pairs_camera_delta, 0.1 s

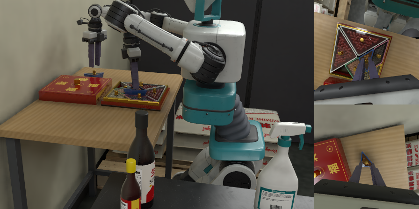R -310 -202 1858, -7 92 38, 51 -29 81, 32. L -90 -82 1576, 6 92 38, 21 36 -91, 14. Base. Camera 562, 3 -93 -36

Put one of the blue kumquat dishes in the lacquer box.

R: position x=+0 y=+0 z=+0 | L: position x=+0 y=+5 z=+2 rotation rx=+0.0 ry=+0.1 rz=+0.0 grip=-13
